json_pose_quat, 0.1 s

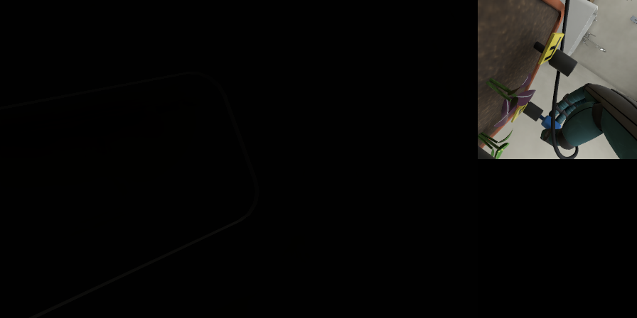R 737 280 979, 95 13 -28, -13 99 0, 18, tips 13 24 105, 18 55 105, 3 55 105. Base. Camera -14 125 1544, 71 -32 -63, -41 -91 0
{"arm": {"position": [0.737, 0.280, 0.979], "rotation": [0.599, -0.052, 0.798, 0.039], "gripper": 0.018, "thumb": [0.013, 0.024, 0.105], "index": [0.018, 0.055, 0.105], "middle": [0.003, 0.055, 0.105]}, "base": [0.000, 0.000, 0.000]}

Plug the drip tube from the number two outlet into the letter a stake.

{"arm": {"gripper": 0.008, "thumb": [0.013, 0.030, 0.105], "index": [0.018, 0.050, 0.105], "middle": [0.003, 0.050, 0.105]}}
